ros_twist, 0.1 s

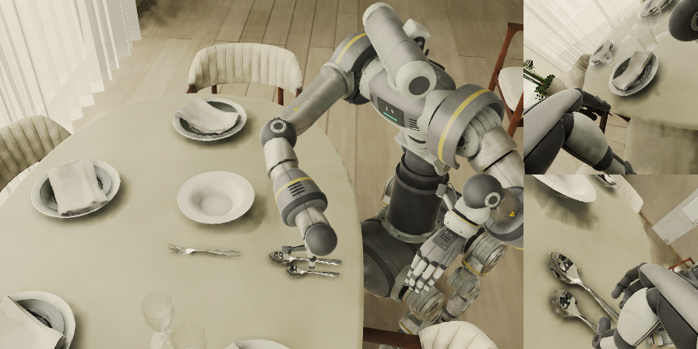R 543 63 812, -1 0 -100, -64 -77 0, 17, tips 14 19 91, 14 60 92, 5 36 62, -8 34 55, -18 33 50. L 500 357 1012, 0 0 -100, -100 0 0, 81, tips 13 10 103, 18 -89 104, 3 -90 105, -11 -90 102, -24 -88 86. Camera 1192 727 1885, -45 -61 -65, -80 60 -1

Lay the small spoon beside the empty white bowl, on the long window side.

right_twist: {linear: {x: -0.001, y: 0.003, z: -0.137}, angular: {x: 0.00, y: 0.00, z: 0.00}}
right_gripper: {position: 0.017}
right_thumb: {thumb_x: 0.000, thumb_y: 0.000, thumb_z: 0.000}
right_index: {index_x: 0.000, index_y: 0.000, index_z: 0.000}
right_middle: {middle_x: 0.000, middle_y: 0.000, middle_z: 0.000}
right_ring: {ring_x: 0.000, ring_y: 0.000, ring_z: 0.000}
right_little: {little_x: 0.000, little_y: 0.000, little_z: 0.000}
left_twist: {linear: {x: 0.000, y: 0.000, z: 0.000}, angular: {x: 0.00, y: 0.00, z: 0.00}}
left_gripper: {position: 0.081}
left_thumb: {thumb_x: 0.000, thumb_y: 0.000, thumb_z: 0.000}
left_index: {index_x: 0.000, index_y: 0.000, index_z: 0.000}
left_middle: {middle_x: 0.000, middle_y: 0.000, middle_z: 0.000}
left_ring: {ring_x: 0.000, ring_y: 0.000, ring_z: 0.000}
left_little: {little_x: 0.000, little_y: 0.000, little_z: 0.000}
